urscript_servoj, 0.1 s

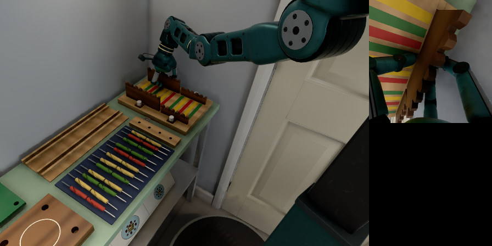R joints 11 52 37 24 -95 62, 645 -93 46, 17 -23 -96, 26 -93 27, 19, tips 0 -35 140, 8 5 152, -7 4 150. Torso joints 653. Base. Camera -108 453 653, 54 -50 -67, -60 -79 10
servoj([0.1920, 0.9136, 0.6380, 0.4220, -1.6652, 1.0753])
rq_move(223)
set_thumb([0.000, -0.035, 0.140])
set_index([0.008, 0.005, 0.152])
set_middle([-0.007, 0.004, 0.150])
set_torso([0.653])
set_base([0.000, 0.000, 0.0000])

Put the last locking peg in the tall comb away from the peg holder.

servoj([0.1911, 0.9143, 0.6363, 0.4234, -1.6657, 1.0750])
rq_move(207)
set_index([0.015, 0.009, 0.152])
set_middle([-0.014, 0.008, 0.151])
set_base([0.000, 0.000, 0.0006])
